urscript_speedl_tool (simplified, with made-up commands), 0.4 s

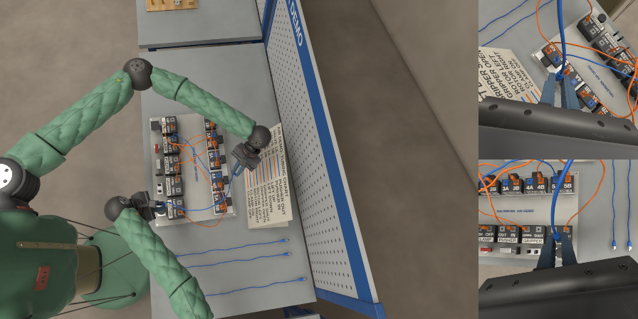R -238 1207 205, 52 83 20, 36 0 -93, 11. L 59 1203 350, -37 83 -41, -74 1 68, 11. Base. Camera 2295, 6 95 32, 100 -6 0

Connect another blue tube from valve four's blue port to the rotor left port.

right: speedl(in_tool([-0.088, -0.077, 0.173, 0.03, 0.36, -0.05]), a=5)
right: rq_move(254)
left: speedl(in_tool([-0.141, 0.114, 0.146, 0.12, 0.35, -0.15]), a=5)
left: rq_move(255)
set_base([0.000, 0.000, 0.000])
